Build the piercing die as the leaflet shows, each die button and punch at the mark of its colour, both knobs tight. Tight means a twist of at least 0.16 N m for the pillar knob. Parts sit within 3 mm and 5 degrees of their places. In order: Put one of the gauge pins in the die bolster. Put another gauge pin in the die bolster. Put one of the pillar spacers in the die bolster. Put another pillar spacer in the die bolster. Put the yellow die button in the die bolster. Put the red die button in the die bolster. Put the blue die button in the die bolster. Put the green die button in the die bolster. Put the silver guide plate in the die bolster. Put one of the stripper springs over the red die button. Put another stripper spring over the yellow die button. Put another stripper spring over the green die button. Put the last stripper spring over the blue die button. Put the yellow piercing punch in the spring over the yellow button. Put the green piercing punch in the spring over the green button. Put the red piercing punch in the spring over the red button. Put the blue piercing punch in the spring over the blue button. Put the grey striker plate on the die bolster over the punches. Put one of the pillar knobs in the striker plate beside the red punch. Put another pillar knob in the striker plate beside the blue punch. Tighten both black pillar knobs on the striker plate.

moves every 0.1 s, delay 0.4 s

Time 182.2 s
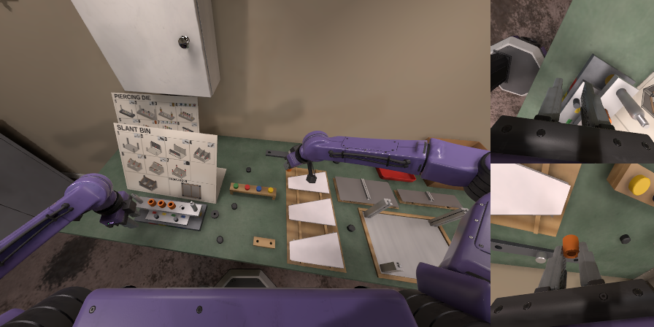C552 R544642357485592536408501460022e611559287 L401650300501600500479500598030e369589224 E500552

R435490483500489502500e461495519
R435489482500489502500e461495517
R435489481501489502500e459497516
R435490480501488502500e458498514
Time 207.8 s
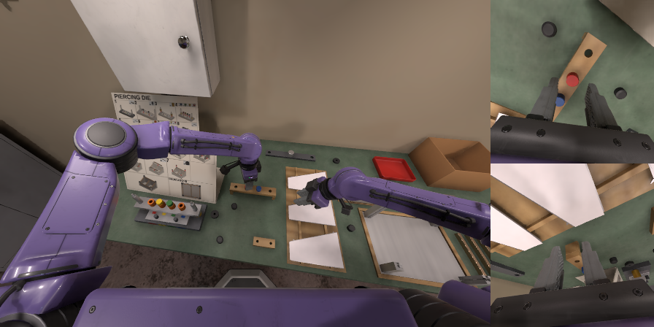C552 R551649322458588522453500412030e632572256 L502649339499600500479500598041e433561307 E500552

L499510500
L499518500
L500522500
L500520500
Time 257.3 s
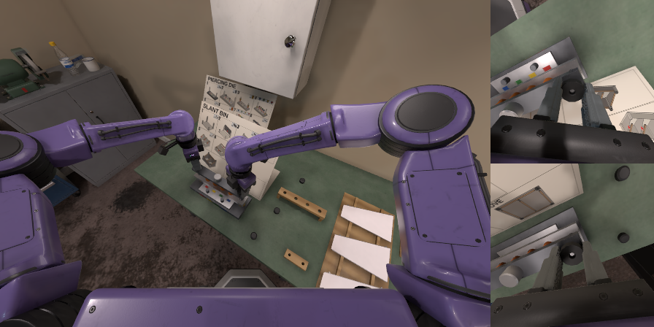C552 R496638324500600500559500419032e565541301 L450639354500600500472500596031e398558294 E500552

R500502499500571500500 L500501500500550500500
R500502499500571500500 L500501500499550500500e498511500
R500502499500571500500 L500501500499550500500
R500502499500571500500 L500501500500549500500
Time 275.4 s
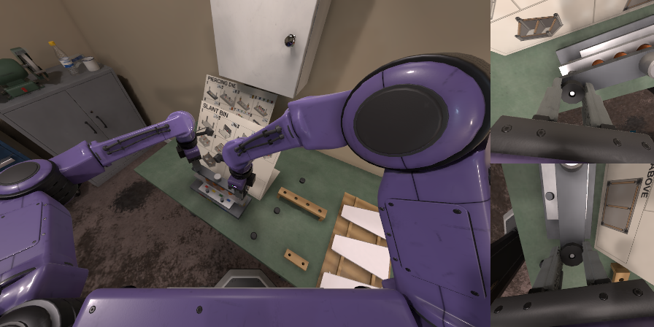C552 R497639324500600500538500592032e539524283 L450639355500600499545499411032e394576293 E500552

hold
R500500499499488500500 L500499500500488500500
R500500499500467499500 L500499500500466500500
R500500499500447499500 L500499500500447500500e500492500
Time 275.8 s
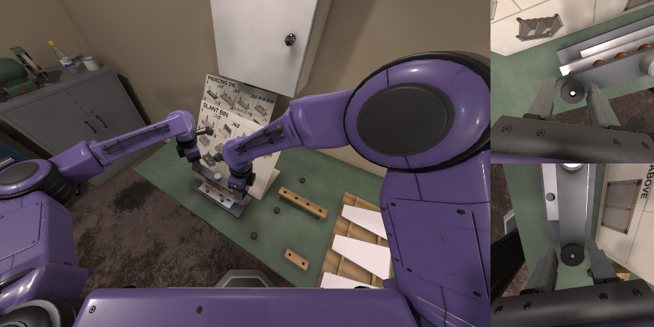C552 R497638324500600501538500592046e540524283 L450639355500600500545500411043e394576293 E500552

R500500500500436500500 L500500500500436500500
R501500500500433500500e530513521 L500500499500433500500
R501500501500432500500 L500500499500432500500
R500500500500432500500 L500500500500432500500e502489501
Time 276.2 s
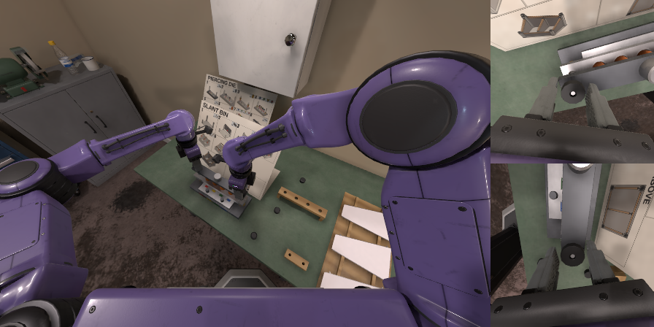C552 R497638324500600500525500597043e541524284 L450639355500600499556499417043e394574293 E500552

R500500500500432500500 L500500500500432501500
R500500500500433500500e527521518 L500500500500432501500
R500500500500433500500 L501499500500432500500
R500500500500433500500e525524516 L501499500500432500500e503488500
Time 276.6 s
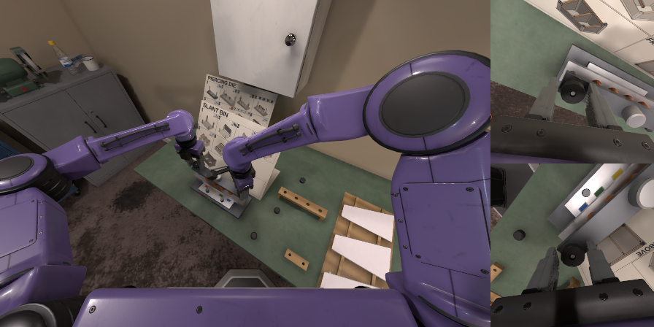C552 R497638324500600500450500587043e550528290 L449639355501600499598499480043e394571293 E500552

R500500500500433500500 L500499500500432500500
R500500500500433500500e521525513 L499500500500432500500
R500500500500432500500 L500500500500432500500
R500500500500432500500e519526511 L500500500500433500500e506486501
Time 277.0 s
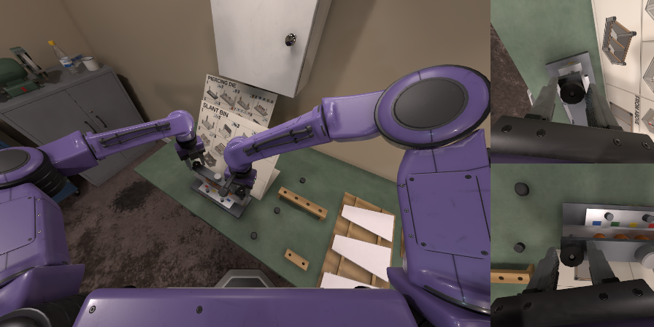C552 R497638324500600500403500524043e559534297 L449639355500600500582500557043e395566293 E500552

R500500500500432500500 L500500500499433500500
R500500500500433500500e515526509 L500500500499432500500e507486501
R500500500500433500500 L500500500500432500500
R500500500500433500500e513526506 L500499500500432500500e508485501
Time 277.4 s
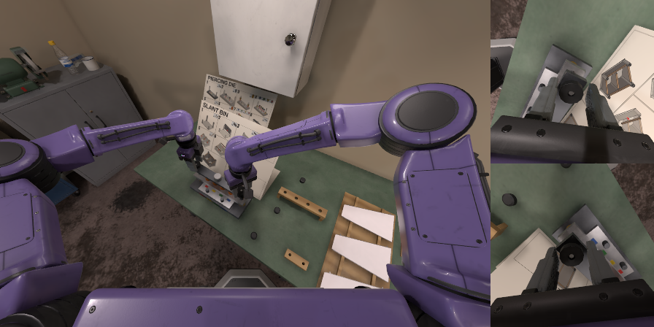C552 R497638324500600500415500447043e567542301 L449639354500600500515499599043e396561294 E500552

R500500500501432500500 L500499500500432500500
R501500500501432500500e510525505 L500499499500432500500e510484501
R500500500500432500500 L500499500500432500500
R500500500500432500500e508525503 L500500500500433500500e512483500
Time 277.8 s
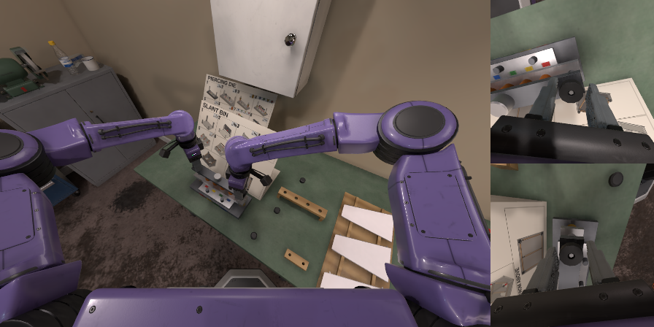C552 R496638324500600500479500402043e572551304 L450639354500600500439500580043e399556294 E500552

R500500500500432500500 L500500500500433500500
R500501500500432500500e506524502 L500500500500433500500e515483500
R500500500500433500500 L500499499500432500500
R500500500500445500500e505520501 L500499499500444500500
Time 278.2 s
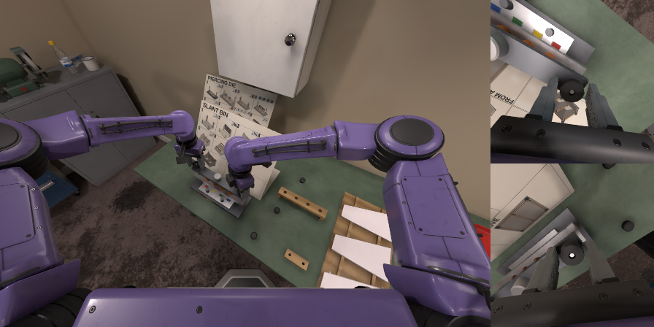C552 R496638324500600500557500418043e575560306 L450639354500600500401500511043e402550294 E500552

R500500500501466500500 L500499500500465500500
L500500500
hold
hold
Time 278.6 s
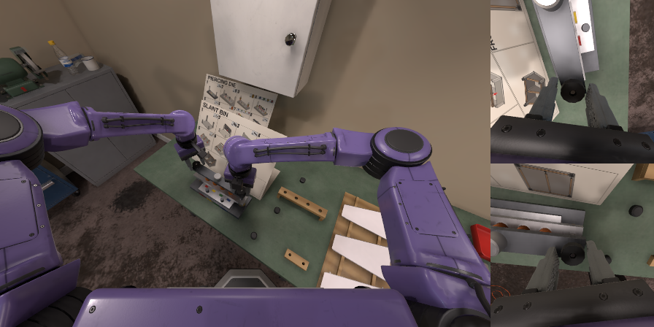C552 R497638324500600500599500484043e577567307 L450639355500600500423500437043e407544294 E500552

hold
R500500500500500500460 L500500500500501500460
R500500500500500500460 L500500500500500500460
R500500500500500500460 L500500500500500500460
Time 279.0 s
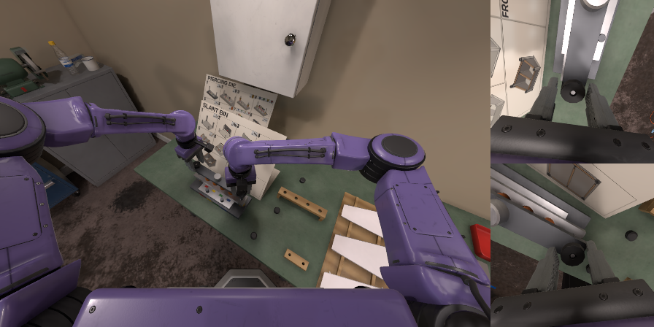C552 R497638324500600500599500514043e578570307 L450639355500600500446500416043e410541294 E500552

R499500499 L501500501500500500490
R499500499499504501500 L501500501500504500490
R499500499499522501500 L501500501500522500490e491509500
R499500499499544501500 L501500500500544499500
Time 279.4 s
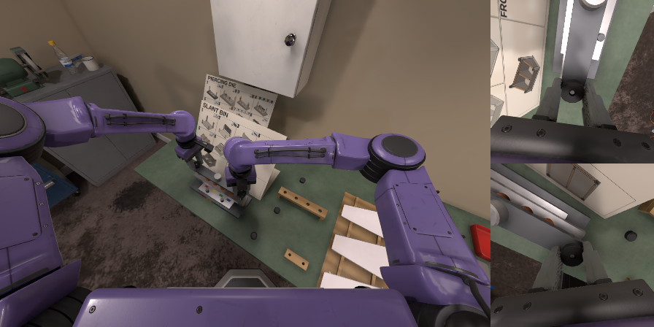C552 R497638324500600501599500514032e578570307 L450639355500600500445500416033e410541294 E500552

R499500499500560501500e495480499 L501499500500560499500
R499500499500566501500 L500499500500567499500
R499500499500568501500e494479498 L500499500500568500500e484520500
R499500499500568501500 L500499500500568500500
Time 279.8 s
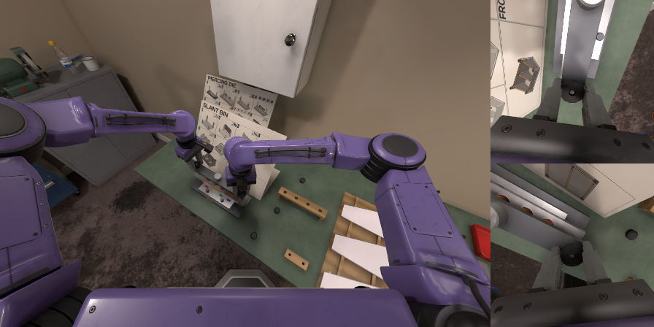C552 R497638324500600500600500507032e578570307 L450639355499600500440499420033e410542294 E500552

R499500499500568501500e493479497 L500499500500568500500e486521500
R499500499500568501500 L500499500500568500500
R499500499500568501500e491478495 L500499500500568500500
R499500499500568500500 L500499500500568500500
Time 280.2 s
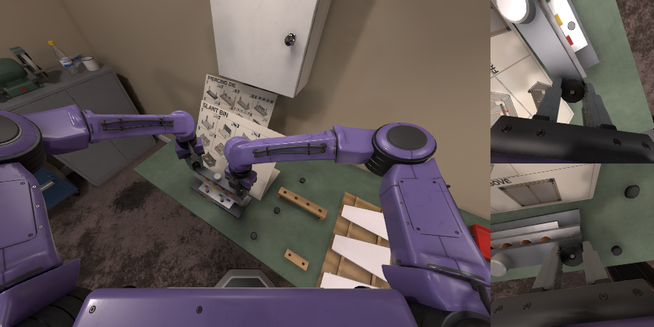C552 R497638324500600500579500438032e576562306 L450639354500600500402500481033e404548294 E500552

R499500499500568500500e488477494 L500499500500568500500e492517499
R499500499500568500500 L499499501500568500500
R499499499500568500500e486477492 L499499501500568500500
R499499500500568500500 L499499501500568500500
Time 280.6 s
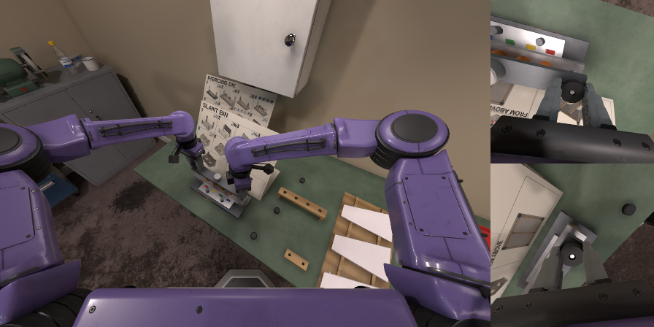C552 R497639324500600500510500401032e573554305 L450639354500600500419499558033e400554294 E500552

R499499500500568500500e483476490 L499499501500568500500e495516500
R499499500500568500500 L499499501500567500500
R499499500500568500500e480476487 L499499501500568500500
R499499500500568500500 L499499502500568500500
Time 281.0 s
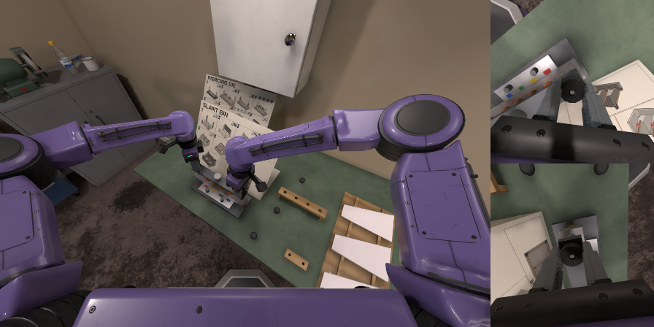C552 R497638324500600500435500424032e568546303 L449639354500600500486500599033e397560294 E500552

R499499500500568500500e477479485 L499499502500568500500e497514500
R499499500500568500500 L499499502500568500500
R499499500500568500500e475481483 L499499502500568500500e498514500
R499499500500568500500 L500499502500568500500
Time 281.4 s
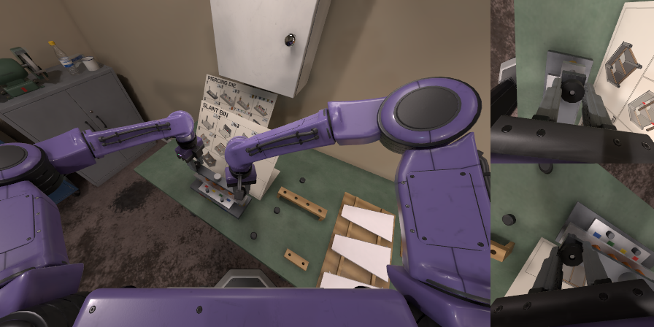C552 R497639324500600500400500494032e562538299 L449639354500600500561500579033e395565293 E500552

R500499500500568500500 L500499502501567500500
R500499499500567500500e473486481 L500499502501567500500e499513499
R500499499500567500500 L500499502501568500500
R500499499500564500500 L500499502500565500500
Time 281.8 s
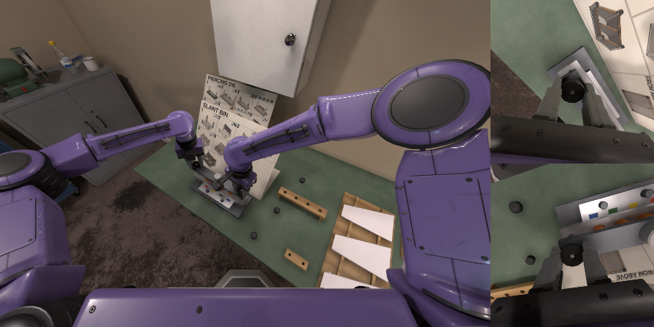C552 R497638324500600500427500568032e554530293 L449639355500600499599500510033e394569293 E500552

R500499499500546500500 L500499502501546499500
hold
hold
hold
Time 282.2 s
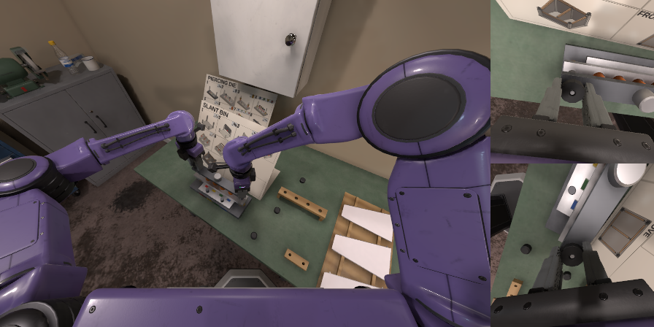C552 R497639324500600500498500600032e545525287 L450639355500600499577500436033e394574293 E500552

L501498502500500500500
hold
hold
hold
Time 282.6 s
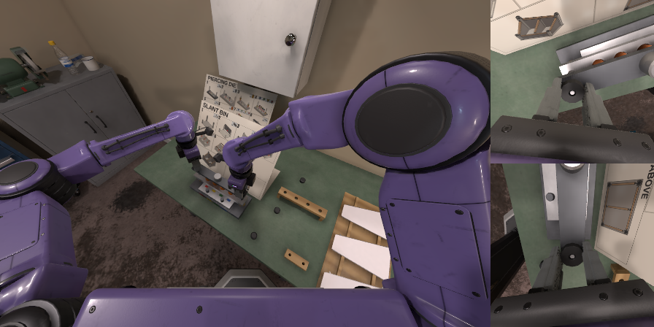C552 R497639324500600501538500592032e539524283 L450639355500600499545499411033e393575293 E500552

R500499499499499500515 L501498502500499500514
R500499499499499500511 L501498502500499500510
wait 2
R500500500500489500500 L500501499500488500500e499501499
R500500500500470500500 L500501499500467500500
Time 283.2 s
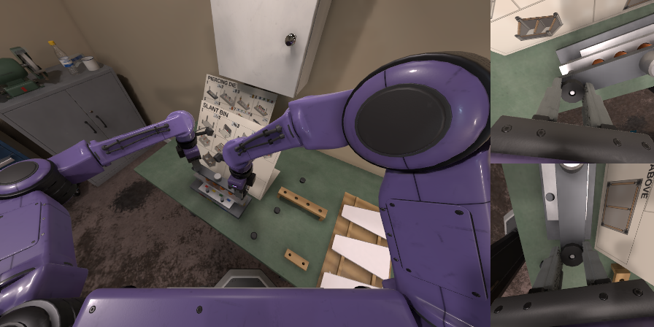C552 R497639324500600500538500592037e539524283 L450639355500600499545499410033e394575293 E500552

R500500500500452500500 L500500499500447500500e500493500
R500499500500442500500 L500500500500436500500
R501500500500440500500e526510518 L501500500500433500500e501490500
R500500500501439500500 L500500500500432500500
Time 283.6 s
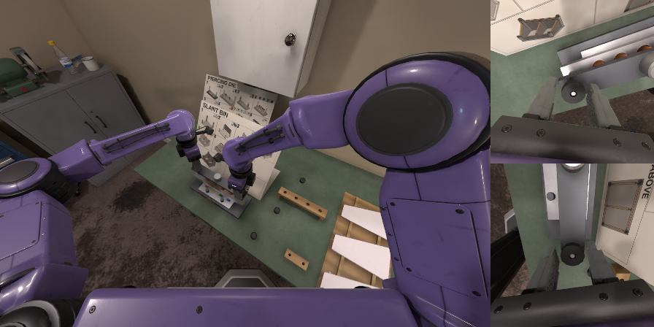C552 R497638324500600500536500593043e540524283 L450639355500600499548500412043e394575293 E500552

R500500500500439500500e527514518 L500500499500432500500
R500500500500439500500 L500499500500432500500e502489501
R500500500500440500500 L500500500500432500500
R500500500500440500500e524519516 L500500500500432500500
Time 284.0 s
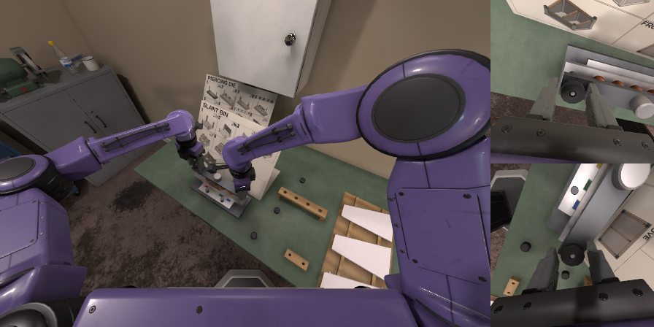C552 R497638324500600500475500597043e546526288 L449639355500600500592500461043e394572293 E500552

R500500500500439500500 L500500500500432500500
R500500500500439500500 L500499499499432500500
R500500500500439500500e521522513 L500499500499433500500e505486501
R500500500500440500500 L500499500500432500500
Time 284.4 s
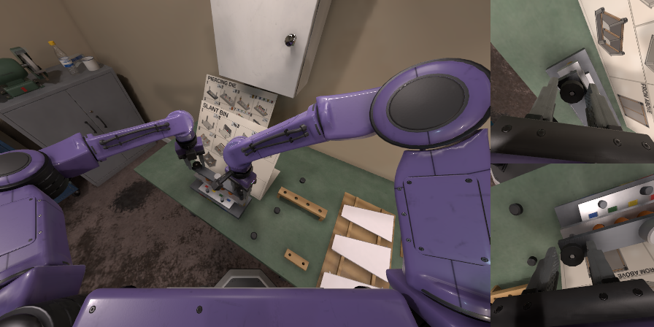C552 R497639324500600500417500556043e555531294 L449639355501600500592499540043e395568293 E500552

R500500500500440500500 L500499500500432501500e505488501
R500500500500440500500 L500499500500432501500
R500500500500439500500e516523509 L500500500499432500500
R500500500500439500500 L500500500500433500500
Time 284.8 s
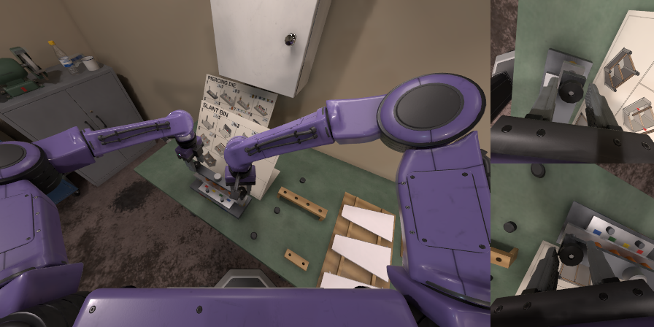C552 R497638324500600500401500487043e563538299 L449639354501600500535500594043e396563293 E500552

R500500500500439500500e514524508 L500500500500433500500e508484500
R500500500500439500500 L500499500500432500500
R500500499500439500500e511523506 L500499499500432500500e509484500
R500500499500439500500 L500499500500432500500
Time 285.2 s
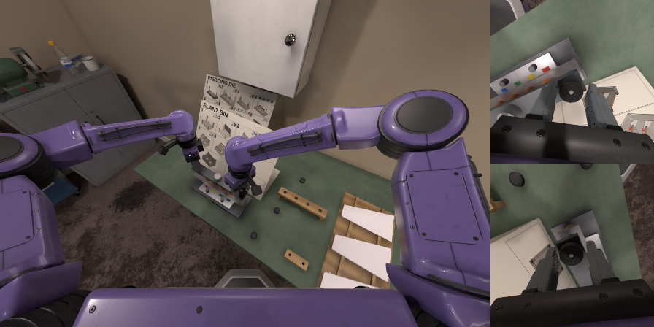C552 R496638324500600500434500425043e568546302 L449639354500600500457500590043e398558294 E500552

R500500500500439500500e510522504 L501500499500432500500
R500500500500439500500 L500500500500432500500
R500500500500440500500e508523503 L500500500500432500500e514483500
R500500500500440500500 L500500500500433500500
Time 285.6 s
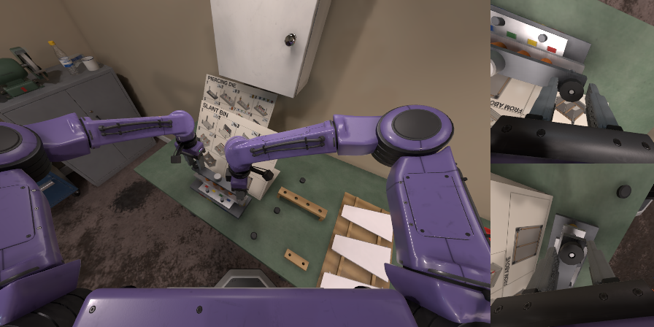C552 R496638324500600500501500400043e572553305 L450639354500600500405500531043e401552294 E500552

R500500500500450500500 L500500500500445500500
R500500501501469500500 L500499500500466500500
R500500500
hold
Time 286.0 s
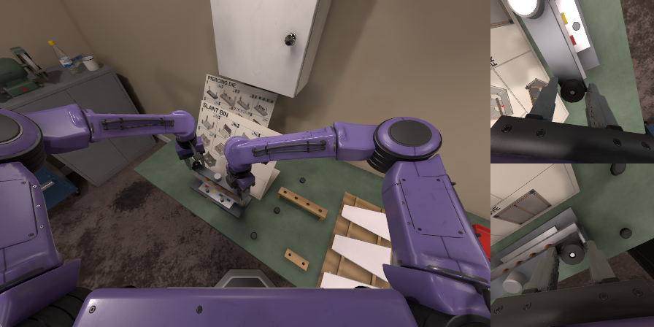C552 R496638324500600500567500426043e575561306 L450639355500600500412500453043e406546294 E500552

hold
L500500500500500500500
R501500500500500500460 L500500500500500500460
R501500500500500500460 L500500500500500500460
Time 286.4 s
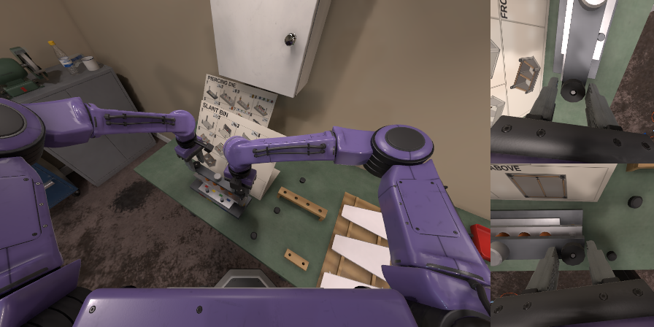C552 R496638324500600500592500462043e576564307 L450639355500600500445500417043e410542294 E500552

R500500500500500500465 L501500500500500500468
hold
R499500500500503501500 L501500500500504500500
R499500500500520501500e500497500 L501500500500523499500e490509500
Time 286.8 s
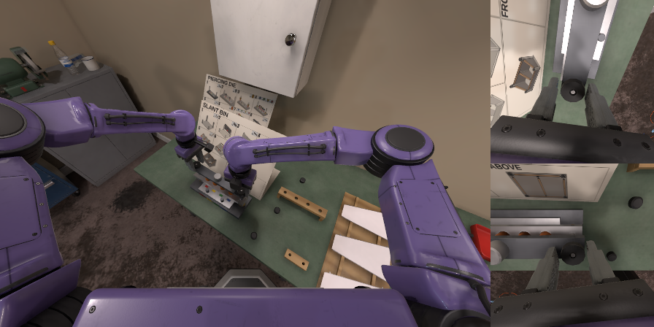C552 R497638324500600500593500462034e576564307 L450639355499600499445499416032e410542294 E500552

R499500500500539501500 L501500500500544499500
R499500500500554501500e496484498 L501500500500560499500e482519500
R499500500500560501500 L501500500500567499500
R499500500500561501500e493481497 L501500500500568499500e484521500
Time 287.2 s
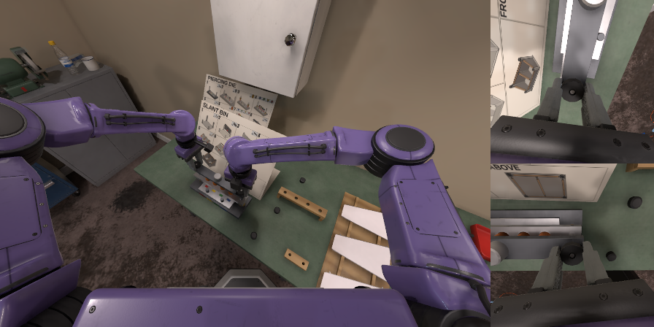C552 R497638324500600500592500460032e576564307 L450639355499600500443499418031e410542294 E500552

R500500500500561500500 L500500500500568499500
R500500500500561500500e492480496 L500500500500568499500e486520499
R500500500500561500500 L500500500500568500500
R500500499500561500500e491480494 L500500500500568500500e488520500
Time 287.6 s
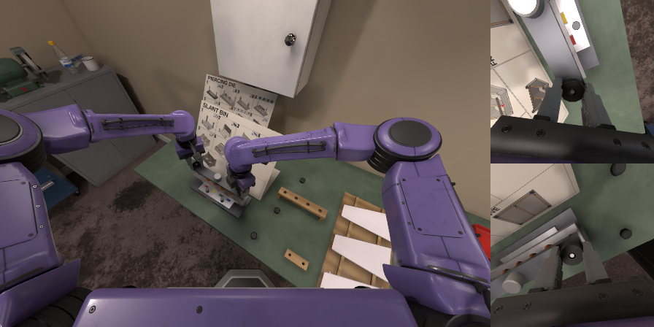C552 R496638324500600500552500415032e575560306 L450639354500600500404500472031e405547294 E500552

R500499499500560500500 L500500500500568500500
R500499499500560500500e489479493 L499500500500568500500
R500499499500561500500 L499499500500569500500
R500499499500561500500e486478491 L499499500500568500500e493516499
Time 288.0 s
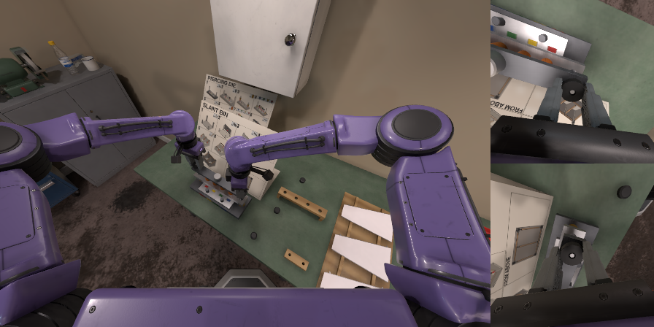C552 R496638324500600500483500401032e572553305 L450639354500600500413499550031e401553294 E500552

R500499499500561500500 L499499501500568500500
R500499499500560500500e484479489 L499499501500568500500e495517500
R500499499500560500500 L499499501500568500500
R500499499500561500500e481479487 L499499501500568500500
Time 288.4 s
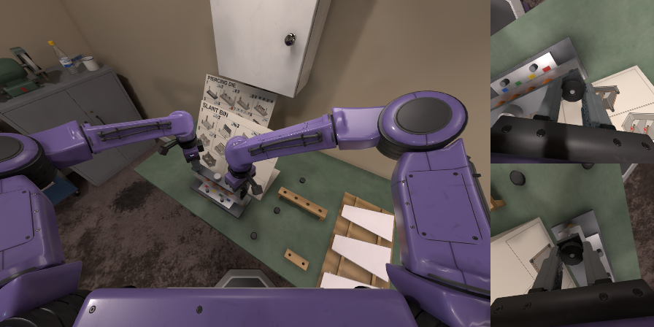C552 R496638324500600500422500437032e568545302 L450639354500600500476500597031e397559294 E500552

R499499499500561500500 L499499502500568500500
R499499499500561500500e478481486 L499499502500568500500e497514500
R499499499500560500500 L499499502500568500500
R499499499500561500500 L499499502500569500500
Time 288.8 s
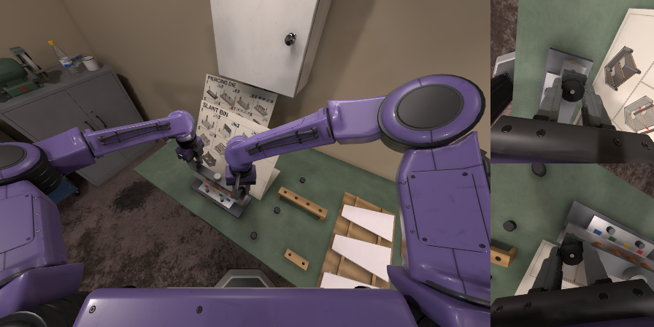C552 R497638325500600500400500504032e562538299 L449639354500600500554500584031e395564293 E500552

R499499499500561500500e475484483 L500499502501569500500e499513500
R499499499500561500500 L500499502501568500500
R499499499500557500500 L500499502501564500500
R499499499500541500500 L500499502501546500500
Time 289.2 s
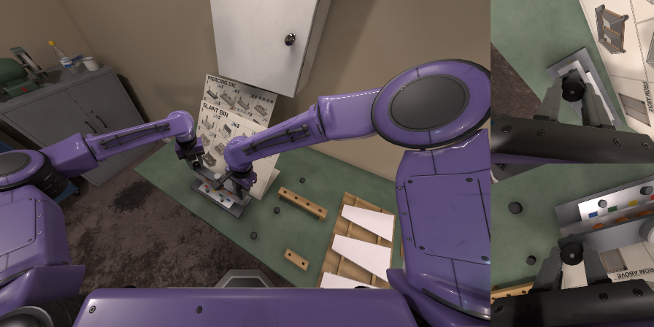C552 R497638324500600500428500569032e555531294 L449639355501600499598500519031e394569293 E500552

R500499500500523500500 L501499502500526500500e500505500
hold
hold
L499499500
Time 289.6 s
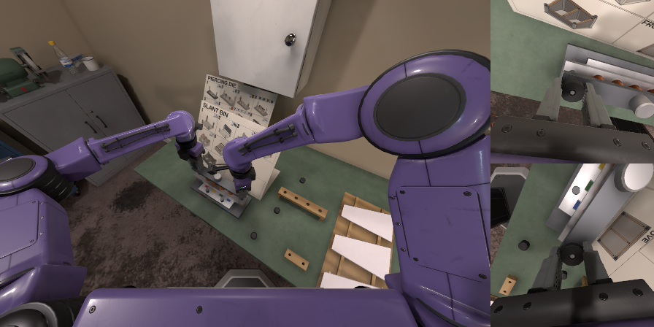C552 R497639324500600500487500599033e546526288 L450639355500600500584500446033e394573293 E500552

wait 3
R499498499
hold
hold
R499498499500501500514 L499499500500502500515
R499498499500501500510 L499499500500502500509
R500499499
hold
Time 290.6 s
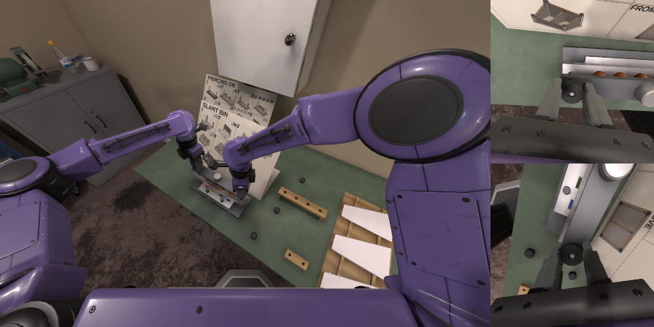C552 R497638324500600500500500600032e544525286 L450639355500600499576500435033e394574293 E500552

R501500500 L501500500500500500500
R501496500 L501496500
R500491500 L500491499
R502482498500500500504e510492495 L497482498
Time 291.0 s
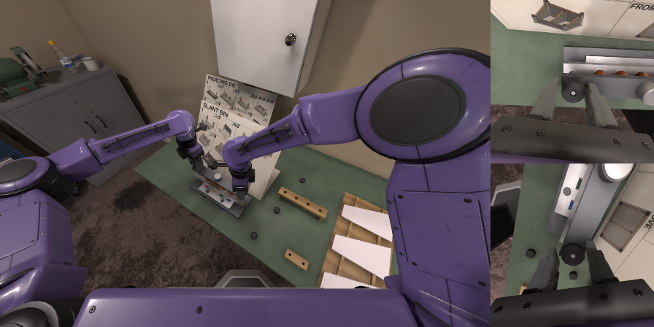C552 R497638324500600500501500600042e544525286 L450639355500600499575500434042e394574293 E500552

R506476496500500500516e515488492 L493475497500500500517
R517473491e520481485 L482472494
R528474485500500500519e520475476 L471474489500500500526
R539477479e525473471 L459477484
